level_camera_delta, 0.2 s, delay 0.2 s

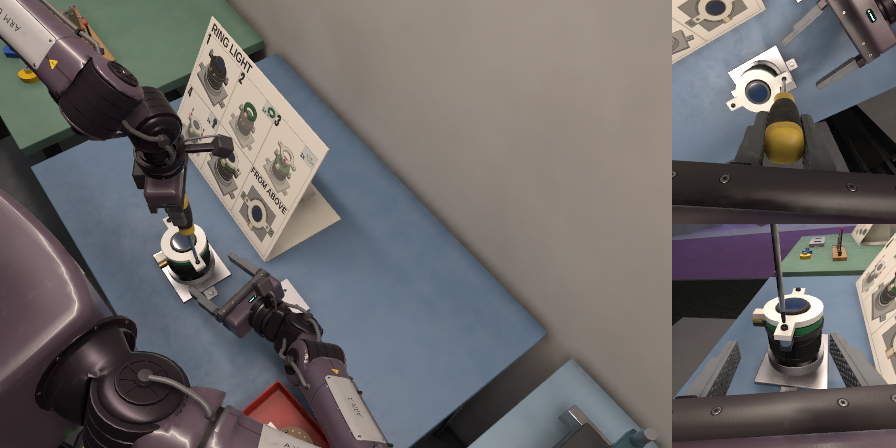R -182 947 477, -74 21 63, 65 0 76, 84. L -219 779 511, 0 100 0, 7 0 -100, 28. Base. Camera 1937, 3 85 53, 100 -4 0

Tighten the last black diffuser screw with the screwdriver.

R500500500 L500508499500489500472 B500500500
